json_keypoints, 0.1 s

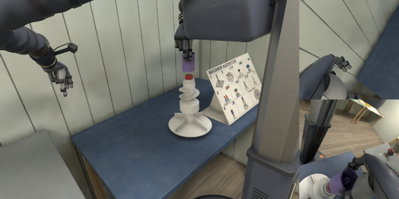R 308 -134 377, 1 0 -100, -54 84 -1, 49, tips 16 14 124, 24 78 125, 7 78 125, -10 43 56, -22 42 51. L 558 330 322, 0 0 -100, -87 50 0, 68, tips 15 -5 124, 24 -88 125, 6 -88 125, -10 -40 66, -21 -39 60. Base. Camera -217 512 587, 71 -55 -44, -65 -75 -11
{"right": {"points": [307.7, -133.8, 496.8, 327.1, -162.9, 377.0, 289.7, -105.4, 376.6], "thumb": [15.5, 14.3, 124.3], "index": [24.2, 77.5, 125.4], "middle": [6.9, 78.4, 125.1], "ring": [-10.2, 42.7, 56.0], "little": [-21.8, 41.6, 50.8]}, "left": {"points": [558.1, 330.0, 442.1, 519.8, 351.9, 322.2, 595.7, 308.1, 322.0], "thumb": [15.0, -5.4, 124.3], "index": [23.7, -88.0, 125.3], "middle": [6.2, -88.1, 125.0], "ring": [-9.9, -40.0, 66.2], "little": [-21.5, -38.8, 59.5]}, "base": [0.0, 0.0, 0.000]}

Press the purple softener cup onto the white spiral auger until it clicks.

{"right": {"points": [307.9, -134.0, 481.8, 322.5, -156.6, 361.8, 292.8, -111.6, 361.8], "thumb": [19.5, 53.4, 112.3], "index": [21.6, 57.0, 120.3], "middle": [6.1, 58.7, 119.1], "ring": [-10.5, 42.2, 55.8], "little": [-21.4, 41.6, 50.7]}, "left": {"points": [558.8, 329.8, 442.1, 520.3, 351.8, 322.2, 596.3, 307.8, 321.9], "thumb": [15.1, -5.5, 124.3], "index": [24.1, -88.2, 125.3], "middle": [5.7, -88.5, 125.4], "ring": [-10.0, -40.2, 65.4], "little": [-21.3, -38.8, 59.6]}, "base": [-0.1, 0.0, 0.000]}
